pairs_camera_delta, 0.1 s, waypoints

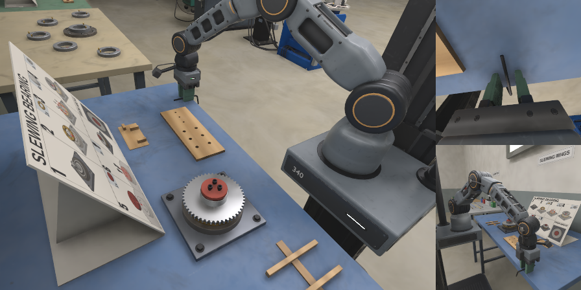R -114 -179 944, -9 77 63, -53 -58 63, 26. Base. Camera 482, 8 -77 -63

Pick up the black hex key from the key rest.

position x=+1 y=+0 z=+0 rotation rx=+0.2 ry=-0.3 rz=-0.2 grip=+1 | base forward=+1 left=+0 turn_left=+0.0
